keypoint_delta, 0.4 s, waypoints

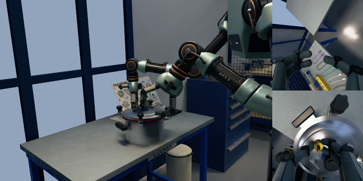R -24 359 1282, 1 100 0, 5 0 100, 15, tips 0 -17 145, 12 16 146, -12 16 146. L 40 237 790, -57 81 12, 80 58 -16, 25, tips 0 22 130, 12 -20 131, -12 -20 130. Base. Camera 556, -1 20 98, 100 4 0

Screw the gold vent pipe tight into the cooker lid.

R501499500498500515497500484t500515494i500488496m500488496 L500500500t500501500i500500500m500500500 B500500500
